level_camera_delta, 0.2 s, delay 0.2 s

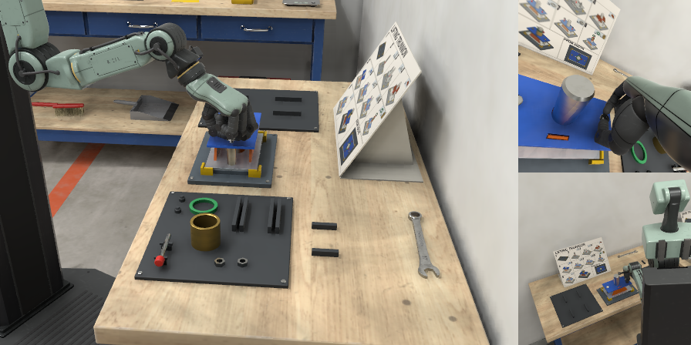R -53 574 1215, 9 100 3, 91 -7 -41, 6, tips 23 37 129, 24 70 131, 8 54 78, -14 50 69. Base. Camera 1512, 1 47 88, 100 -1 0

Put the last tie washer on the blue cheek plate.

R500508500500500500494t501503499i501498499m500500500r500500501 B500500500
